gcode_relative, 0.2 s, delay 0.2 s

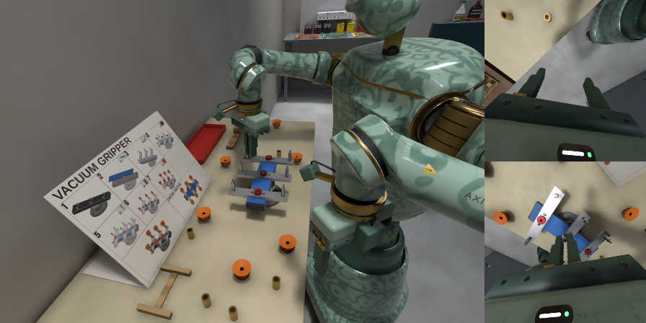R 442 -16 186, 2 -1 -100, 44 -90 1, 9. L 362 356 182, 0 -1 -100, -98 -22 0, 74. Base. Camera 545 597 566, -10 -83 -55, -98 17 -7

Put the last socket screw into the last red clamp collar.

T1 G91 G1 X-1.3 Y20.0 Z-15.3 A0.2 B-0.1 C6.2 S0.0
